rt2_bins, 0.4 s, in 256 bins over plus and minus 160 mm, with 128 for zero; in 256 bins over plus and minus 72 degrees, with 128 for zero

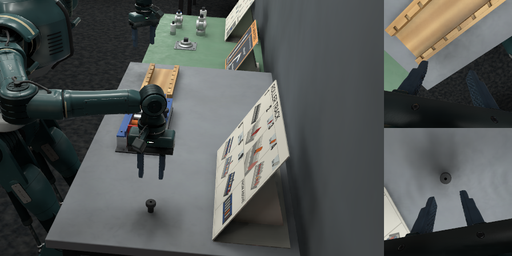R 487 -433 114, 0 1 -100, -100 -2 0, 40. L 321 410 152, 0 0 -100, -76 -65 0, 66. Base. Camera 650 -1512 858, -5 87 -49, 99 9 5

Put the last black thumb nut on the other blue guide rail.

0 129 120 98 128 128 128 162 128 128 128 128 128 128 102 128 128 128
